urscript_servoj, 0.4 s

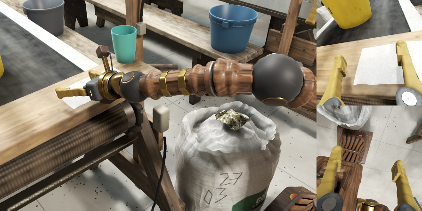R joints 131 36 87 101 126 103 -111, 376 -145 957, 0 0 -100, 0 -100 0, 100. L joints 142 50 -1 65 72 -9 65, 641 652 893, 93 20 -31, 21 -98 -2, 100. Torso joints 136. Camera -31 983 1344, 59 -55 -59, -68 -74 1
servoj([2.2912, 0.6219, 1.5116, 1.7648, 2.2075, 1.7993, -1.9407]) # right
rq_move(0) # right
servoj([2.4810, 0.8811, -0.0167, 1.1297, 1.2564, -0.1599, 1.1294]) # left
rq_move(0) # left
set_torso([0.136])

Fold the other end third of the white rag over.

servoj([2.2923, 0.6217, 1.5125, 1.7622, 2.2087, 1.8009, -1.9421]) # right
servoj([2.4320, 0.7858, -0.2930, 0.9383, 1.1001, -0.5862, 1.4866]) # left
set_torso([0.135])
